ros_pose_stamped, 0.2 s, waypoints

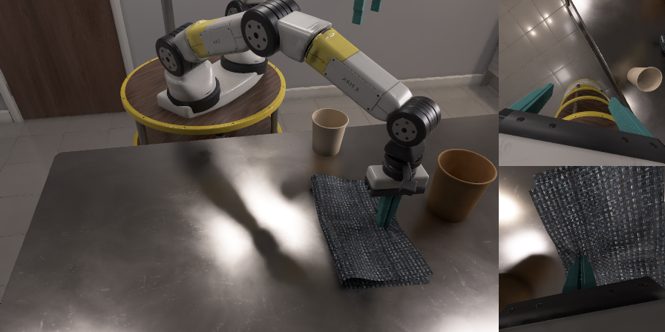R 773 -259 914, 1 0 -100, -75 -66 -1, 3. L 489 161 1195, 0 0 -100, 0 -100 0, 110. Camera 892 -912 1577, -46 61 -65, 80 60 -1
right_pose: {position: {x: 0.7732, y: -0.2590, z: 0.9144}, orientation: {x: -0.912, y: 0.410, z: -0.005, w: 0.001}}
right_gripper: {position: 0.0026}
left_pose: {position: {x: 0.4893, y: 0.1614, z: 1.1951}, orientation: {x: -1.000, y: 0.000, z: 0.001, w: 0.001}}
left_gripper: {position: 0.1100}

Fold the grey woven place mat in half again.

right_pose: {position: {x: 0.7714, y: -0.2603, z: 0.9096}, orientation: {x: -0.911, y: 0.412, z: 0.000, w: 0.001}}
right_gripper: {position: 0.0003}
left_pose: {position: {x: 0.4893, y: 0.1610, z: 1.1951}, orientation: {x: -1.000, y: 0.000, z: 0.000, w: 0.001}}
